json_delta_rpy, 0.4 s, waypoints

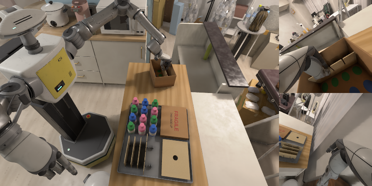R 474 -406 431, 0 0 -100, 98 -20 0, 71, tips 9 -10 133, 17 108 136, 6 47 81, -11 43 72. L 661 471 84, 1 -4 -100, -88 -47 1, 0, tips 17 -39 135, 17 -62 135, 7 -48 80, -11 -43 71. Base. Camera 737 -447 900, -19 59 -78, 95 30 0

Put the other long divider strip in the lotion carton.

{"right": {"position": {"x": 0.2, "y": 0.0, "z": 0.0}, "rotation": {"roll": 0.1, "pitch": 0.0, "yaw": 0.0}, "thumb": {"thumb_x": 0.0, "thumb_y": 0.3, "thumb_z": 0.1}, "index": {"index_x": 0.5, "index_y": 4.6, "index_z": -1.3}, "middle": {"middle_x": -0.3, "middle_y": 0.1, "middle_z": 0.8}, "ring": {"ring_x": 0.0, "ring_y": 0.0, "ring_z": -0.1}}, "left": {"position": {"x": 0.5, "y": -2.3, "z": 56.3}, "thumb": {"thumb_x": 0.6, "thumb_y": -0.1, "thumb_z": 0.0}, "index": {"index_x": -0.6, "index_y": -0.8, "index_z": 0.3}, "middle": {"middle_x": 0.0, "middle_y": 0.0, "middle_z": 0.1}, "ring": {"ring_x": 0.0, "ring_y": 0.3, "ring_z": -0.1}}, "base": {"forward": 0.0, "left": -0.1, "turn_left": 0.0}}
